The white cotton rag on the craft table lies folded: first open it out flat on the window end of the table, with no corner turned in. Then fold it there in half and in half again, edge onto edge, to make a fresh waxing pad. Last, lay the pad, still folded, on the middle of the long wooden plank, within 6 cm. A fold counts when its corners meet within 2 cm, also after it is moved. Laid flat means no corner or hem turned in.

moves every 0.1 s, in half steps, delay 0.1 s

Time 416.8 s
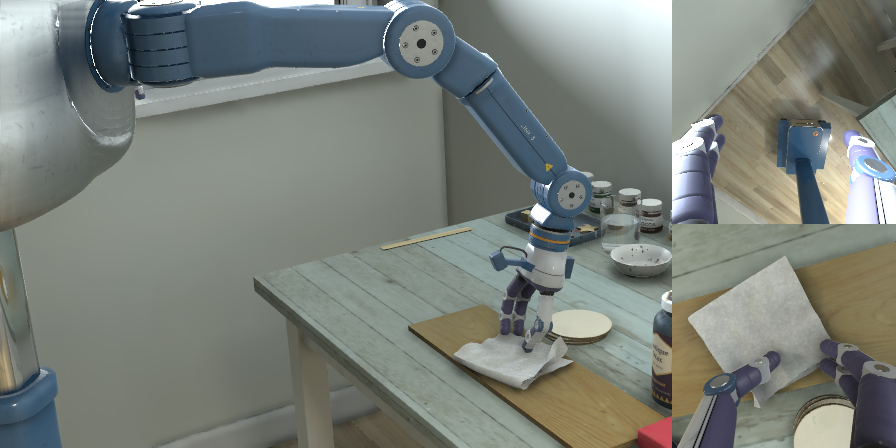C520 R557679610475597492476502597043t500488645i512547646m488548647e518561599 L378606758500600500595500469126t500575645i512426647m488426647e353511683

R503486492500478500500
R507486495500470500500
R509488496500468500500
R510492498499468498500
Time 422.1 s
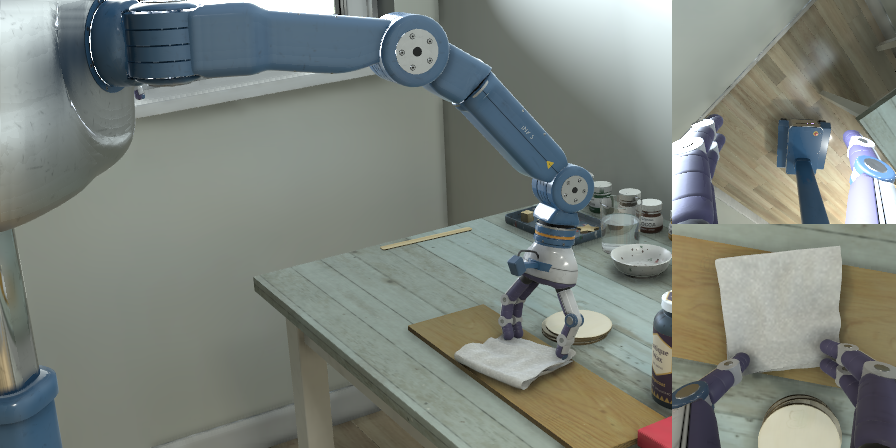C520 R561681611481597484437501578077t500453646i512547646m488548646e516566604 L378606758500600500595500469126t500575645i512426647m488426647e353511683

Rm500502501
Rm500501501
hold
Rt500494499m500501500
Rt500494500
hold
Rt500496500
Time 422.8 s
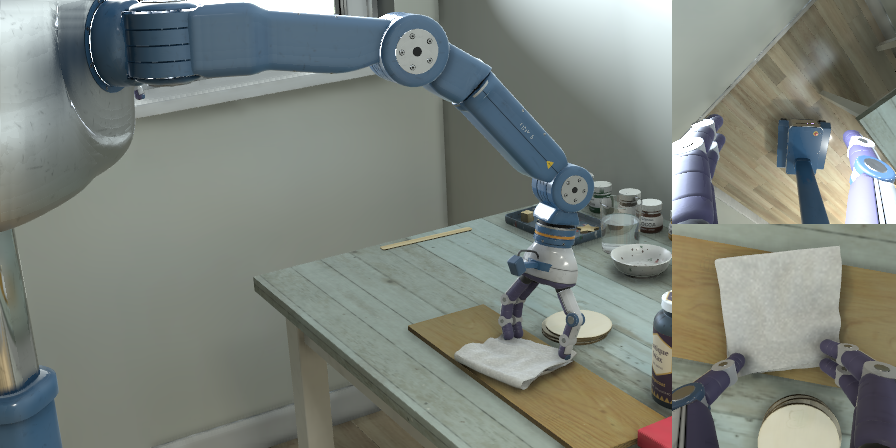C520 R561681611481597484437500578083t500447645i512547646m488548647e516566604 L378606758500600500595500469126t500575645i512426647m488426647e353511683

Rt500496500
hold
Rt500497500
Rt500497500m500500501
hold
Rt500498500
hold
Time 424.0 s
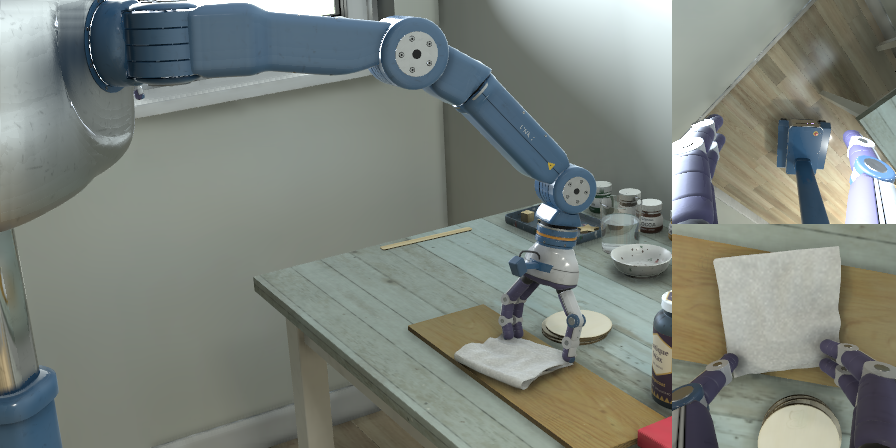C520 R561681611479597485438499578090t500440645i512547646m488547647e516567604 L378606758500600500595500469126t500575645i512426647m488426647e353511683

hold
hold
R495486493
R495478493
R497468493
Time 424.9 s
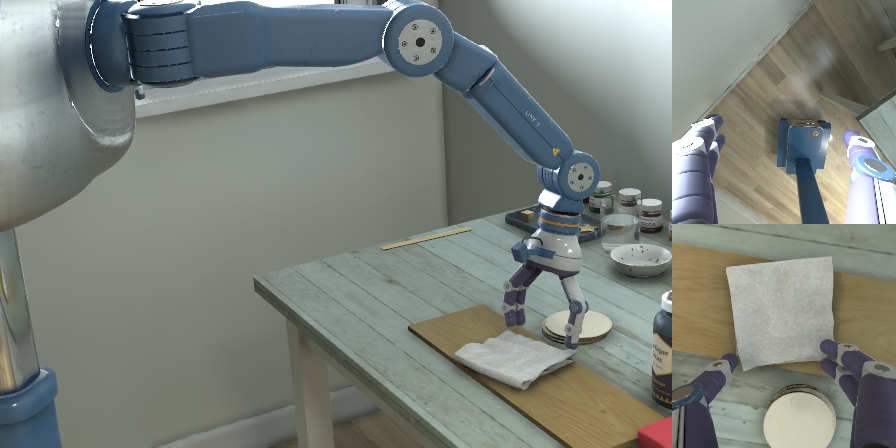C520 R563674611479597486439499579090t500440645i512547646m488548647e518562601 L378606758500600500595500469126t500575645i512426647m488426647e353511683

hold
R496492495500502500500
hold
hold
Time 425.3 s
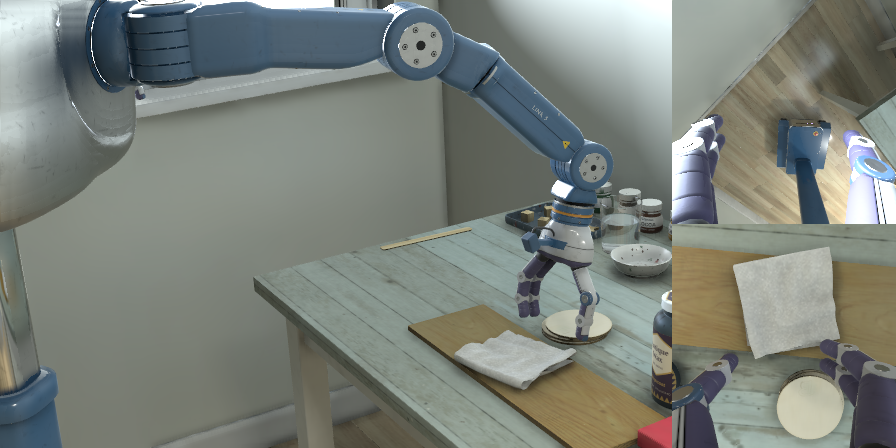C520 R567672611479597486444500583090t500440645i512547646m488548647e517563601 L378606758500600500595500469126t500575645i512426647m488426647e353511683

R492492492500494500500
R495492493500490500500
R499488494499496498500
R503486492499506498500
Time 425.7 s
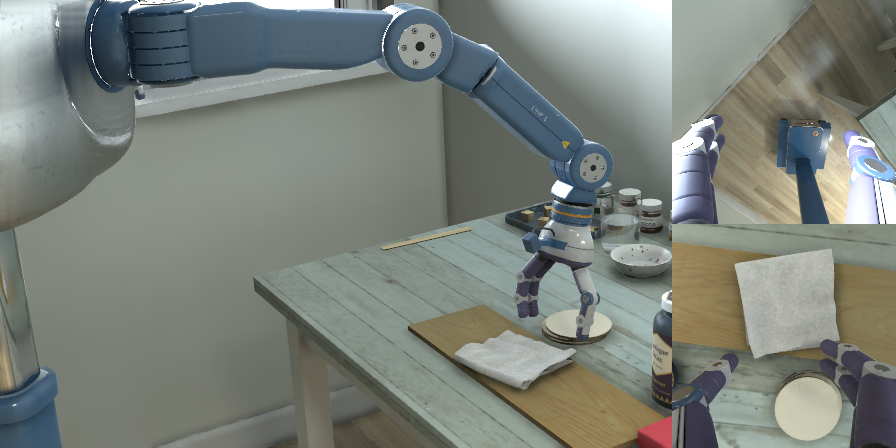C520 R567672611479597486441499581090t500440645i512547646m488548647e517563601 L378606758500600500595500469126t500575645i512426647m488426647e353511683

R505486491499512498500
R503486492499514498500
hold
hold
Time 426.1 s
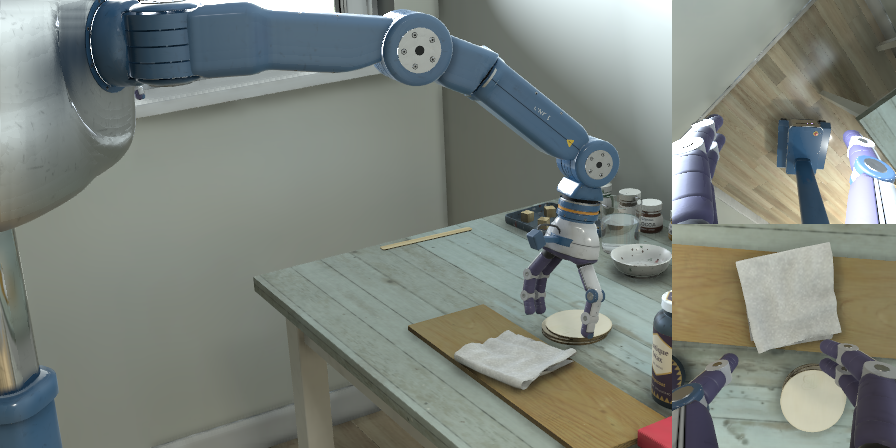C520 R569671611479597487446500584090t500440645i512547646m488548647e517565601 L378606758500600500595500469126t500575645i512426647m488426647e353511683

hold
R476494504503500497500
R456498515507498495500
R441500524511494495500
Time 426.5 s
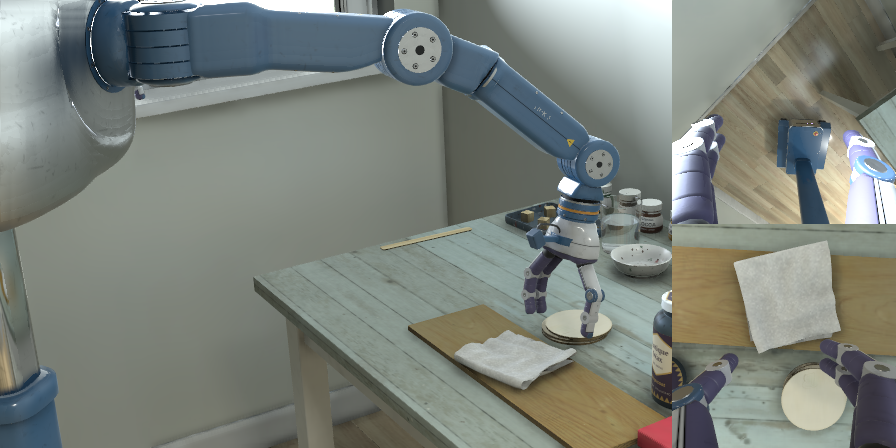C520 R568671612479597488447499585090t500440645i512547646m488548647e517563601 L378606758500600500595500469126t500575645i512426647m488426647e353511683

R433500527512492497500
R436504528512494497500
R448510520510496498500
R468518507
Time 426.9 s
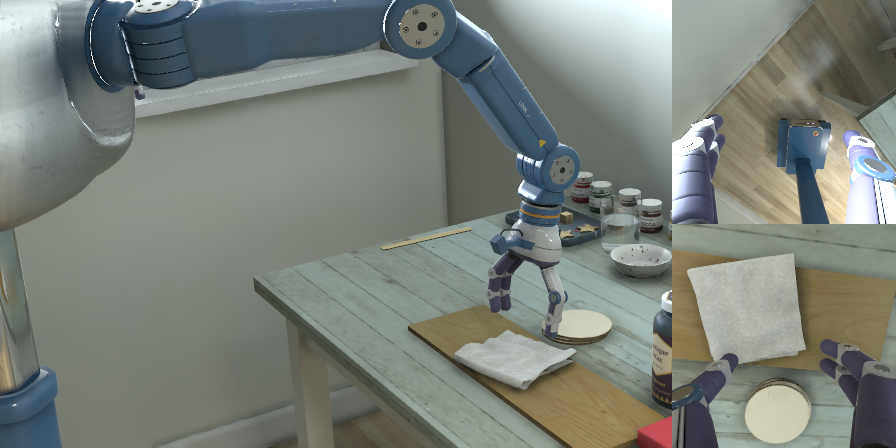C520 R556673620483598495443494582090t500440645i512547646m488548647e519553595 L378606758500600500595500469126t500575645i512426647m488426647e353511683

R487522499502498499500
R494516496
R495504493500500500500
hold
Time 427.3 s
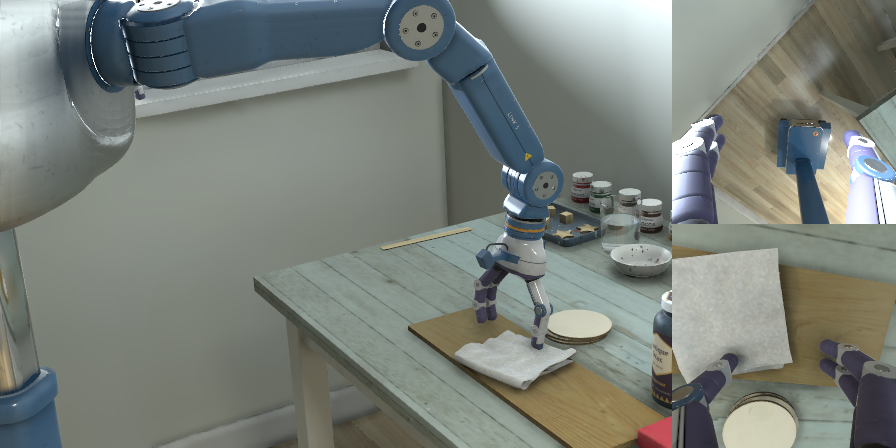C520 R552679622483599498441492581090t500440645i512547646m488548647e518555599 L378606758500600500595500469126t500575645i512426647m488426647e353511683

hold
hold
R499492492
hold
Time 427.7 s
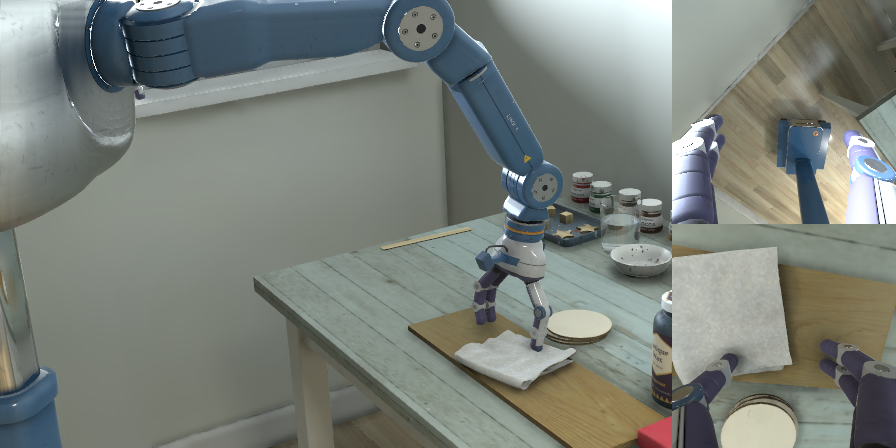C520 R552679622483598498441492581090t500440645i512547646m488548647e518555599 L378606758500600500595500469126t500575645i512426647m488426647e353511683

hold
hold
R500492489
R503492486
R504492483
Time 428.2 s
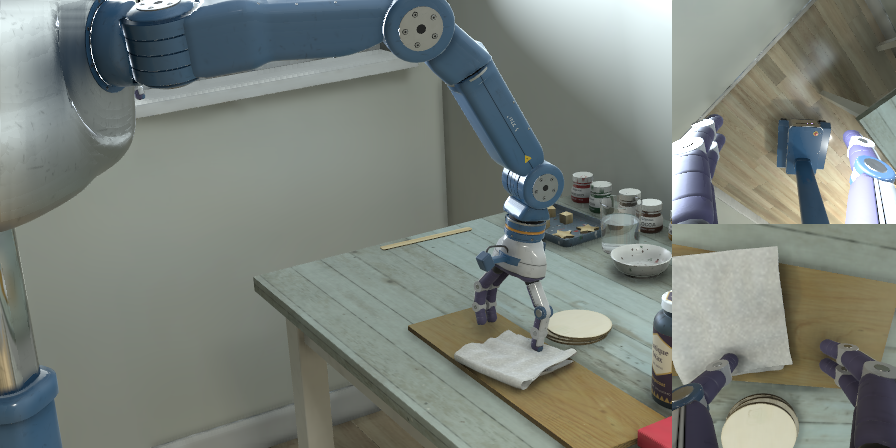C520 R552680621483598498441492581090t500440645i512547646m488548647e518556599 L378606758500600500595500469126t500575645i512426647m488426647e353511683

R504492483
hold
hold
hold
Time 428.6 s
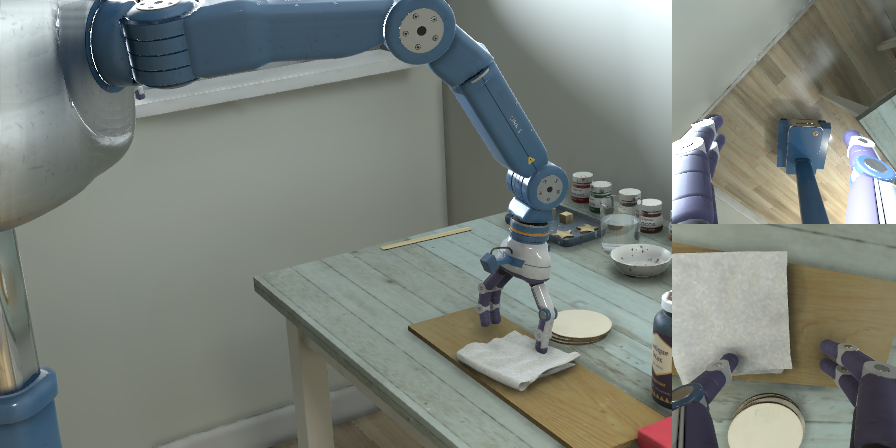C520 R554680620483598498442492581090t500440645i512547646m488548647e518556599 L378606758500600500595500469126t500575645i512426647m488426647e353511683

R497484493
R499478492
R505472482
R511470476
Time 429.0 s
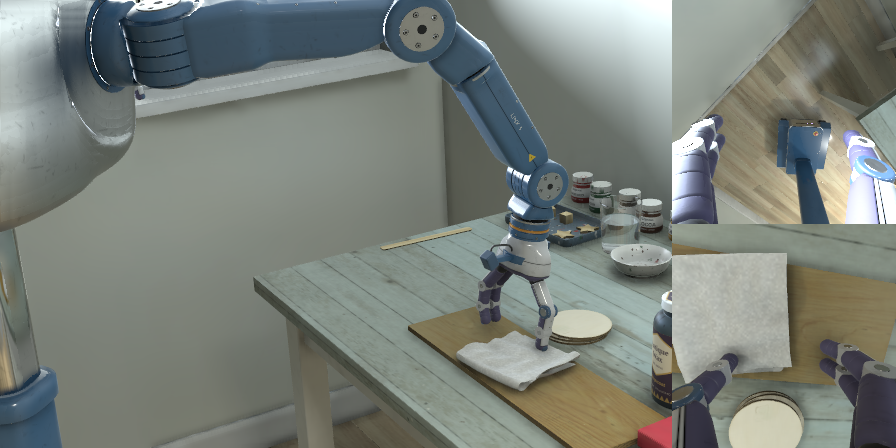C520 R554679620483599498441492581090t500440645i512547646m488548647e519555597 L378606758500600500595500469126t500575645i512426647m488426647e353511683

R506476480
hold
hold
hold
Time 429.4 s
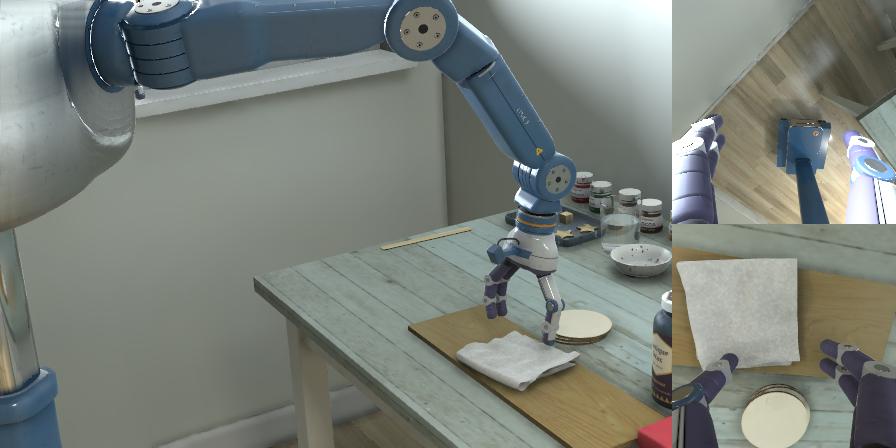C520 R556675618483599498441491581090t500440645i512547646m488548647e519554593 L378606758500600500595500469126t500575645i512426647m488426647e353511683

Rt500511502i500492500m500492500
hold
Rt500511501i500492500m500492500
Rt500511501i500493500m500492500
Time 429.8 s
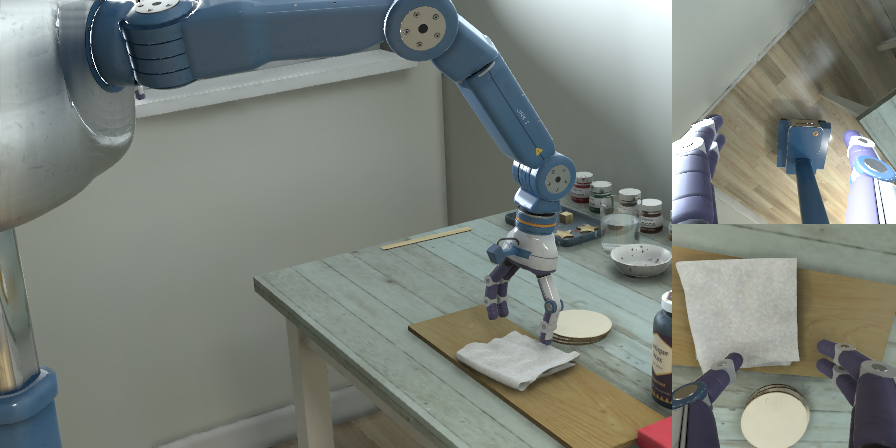C520 R556675618483598498441492581078t500448647i512542646m488542647e519554593 L378606758500600500595500469126t500575645i512426647m488426647e353511683

R497490493t500511500i500493500m500493500
Rt500511500m500494500
Rt500512499
Rt500511499
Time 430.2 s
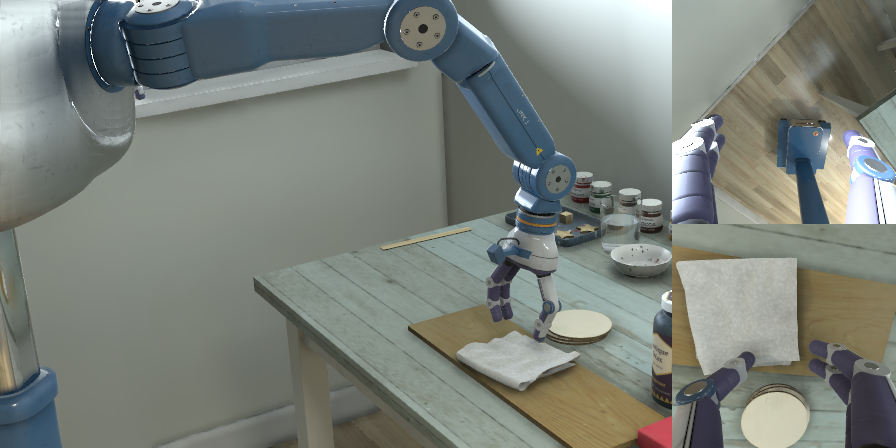C520 R556675618483598498441492581059t500459647i512535647m488535647e519554593 L378606758500600500595500469126t500575645i512426647m488426647e353511683

Rt500510499
Rt500508500
Rt500508500
Rt500508500
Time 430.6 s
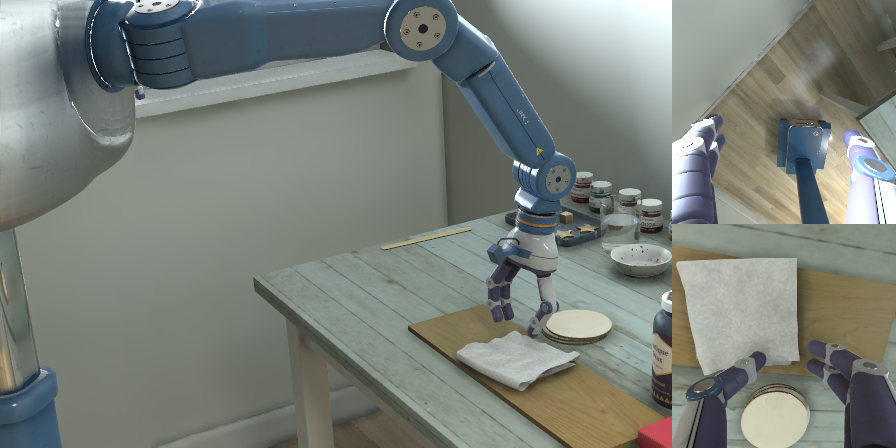C520 R556675618483598498441492581043t500473646i512533647m488533647e519554593 L378606758500600500595500469126t500575645i512426647m488426647e353511683

R498492490t500508499
R508494483494502501500t500505499
R518498477488502503500
R524500474485502505500
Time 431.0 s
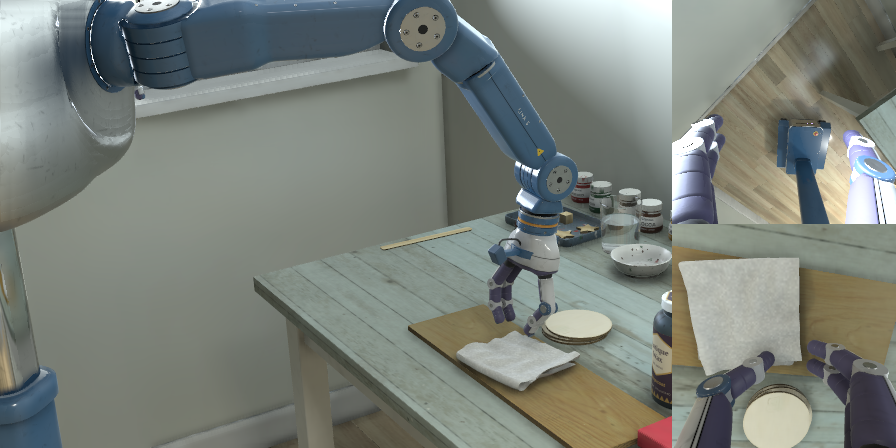C520 R557676617482598496442493581034t500482646i512533647m488533647e519555595 L378606758500600500595500469126t500575645i512426647m488426647e353511683

R522504475482502504500
R514508481487502501500
R503508488
R498502490498500501500
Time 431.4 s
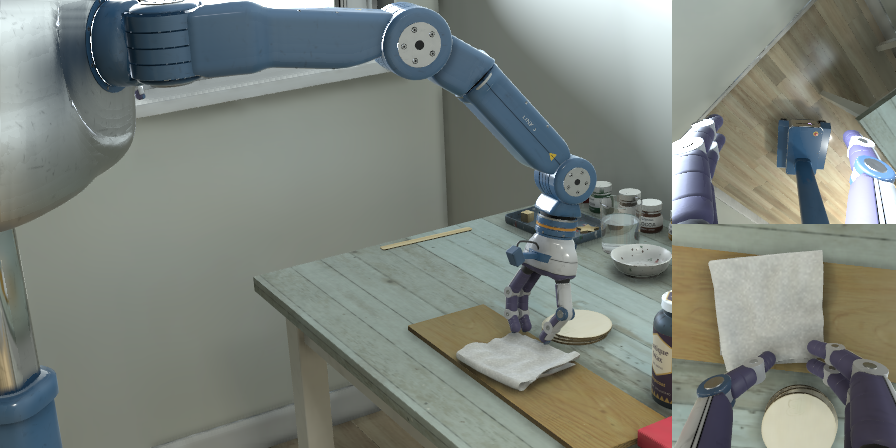C520 R562678613479597486443500582034t500482645i512533647m488533647e517564603 L378606758500600500595500469126t500575645i512426647m488426647e353511683

hold
hold
hold
R495496493
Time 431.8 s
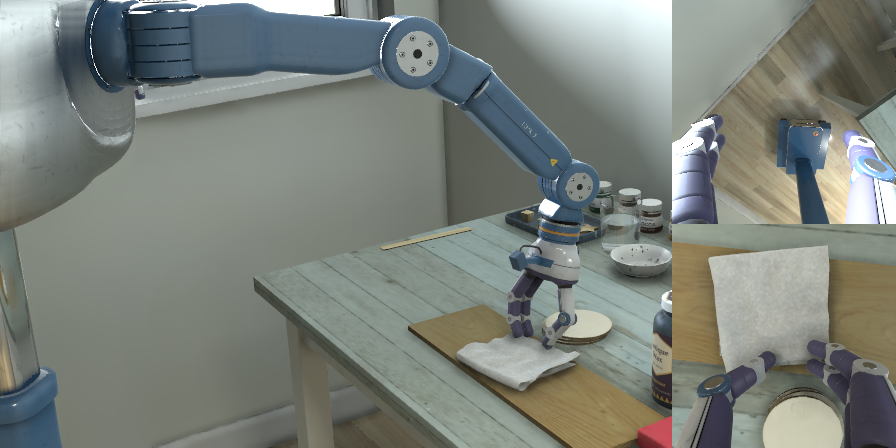C520 R562679612479597485443500582034t500482645i512533647m488533647e516567604 L378606758500600500595500469126t500575645i512426647m488426647e353511683

R495500493502500499500
R496500495
R495500493
hold
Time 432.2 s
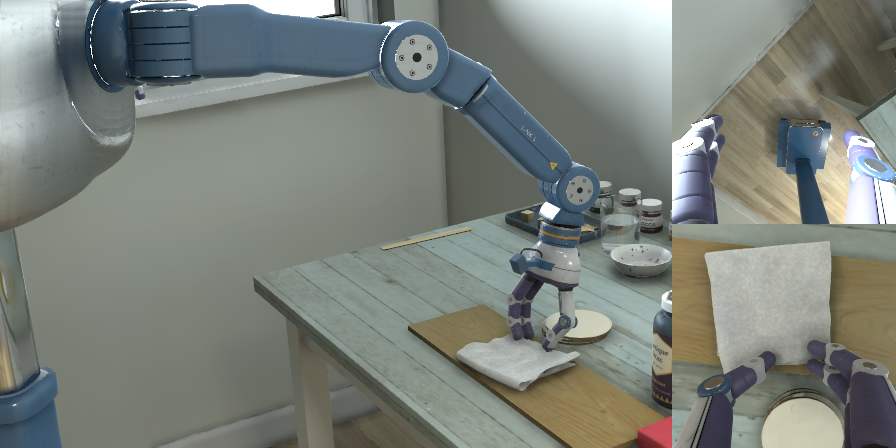C520 R563681613478597486443499582034t500482645i512533647m488533647e516569605 L378606758500600500595500469126t500575645i512426647m488426647e353511683

R495496493500502500500
Rm500501500
Rm500502501
Rm500503501
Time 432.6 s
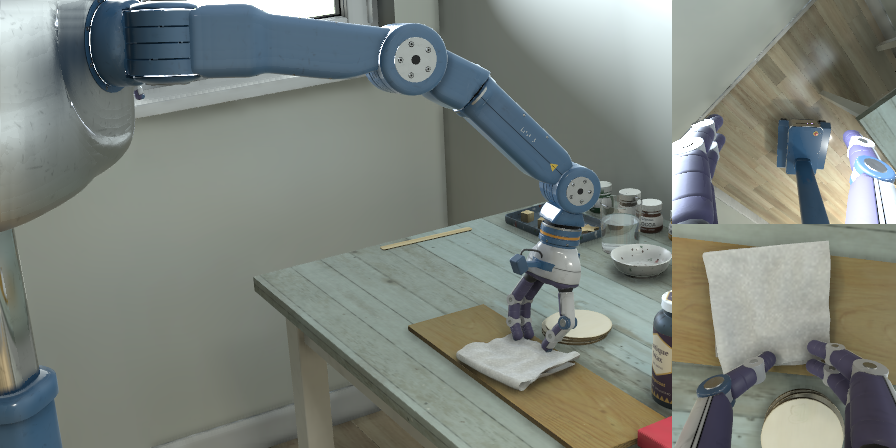C520 R562681613478597487443498582033t500482645i512533647m488532646e515570605 L378606758500600500595500469126t500575645i512426647m488426647e353511683

hold
Rt500494500
hold
Rt500494500
Rt500493500
Rt500493500
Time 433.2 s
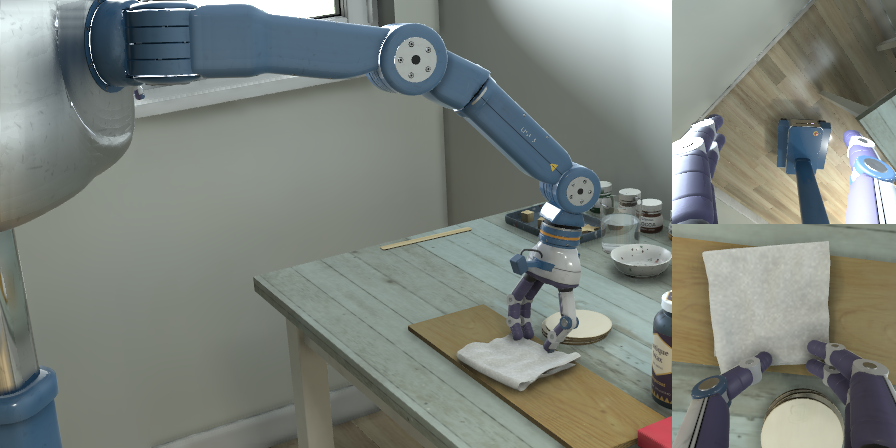C520 R562681613478597487443498582038t500478645i512533647m488532646e515570605 L378606758500600500595500469126t500575645i512426647m488426647e353511683

hold
hold
hold
Rm500504501
hold
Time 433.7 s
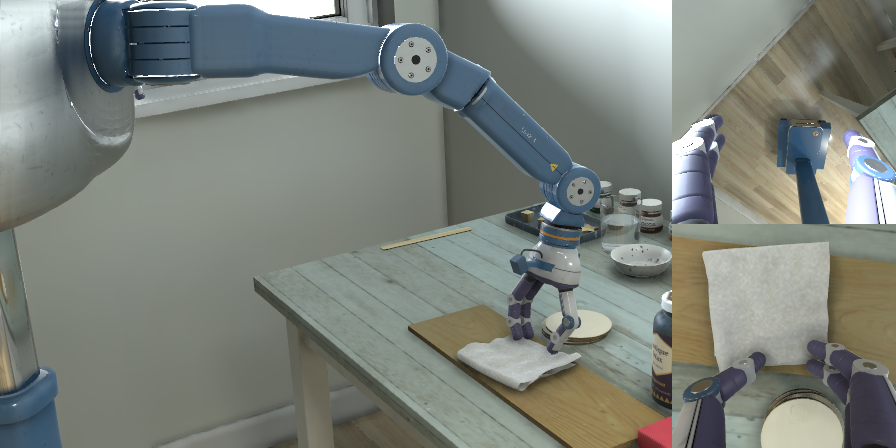C520 R562681613478597487443498582044t500471645i512533647m488532646e515570605 L378606758500600500595500469126t500575645i512426647m488426647e353511683

hold
R496496491503500501500
R496498491506500504500
hold
hold
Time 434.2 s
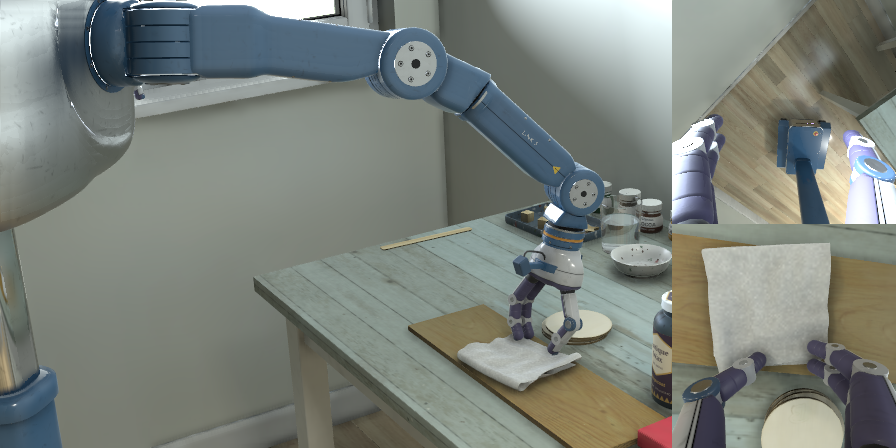C520 R563681612476597490443494582044t500472645i512533647m488534647e515571604 L378606758500600500595500469126t500575645i512426647m488426647e353511683

Rm500501500
Rm500499500
hold
hold
Rt500493501
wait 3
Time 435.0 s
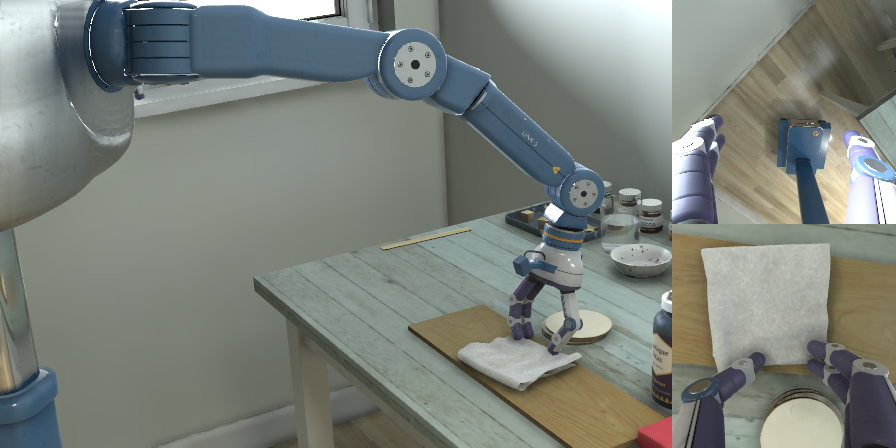C520 R563681613476597490443495582045t500471645i512533647m488533647e515572604 L378606758500600500595500469126t500575645i512426647m488426647e353511683

hold
hold
hold
R494496492
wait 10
R494496492499502498500
R494496492497502497500
hold
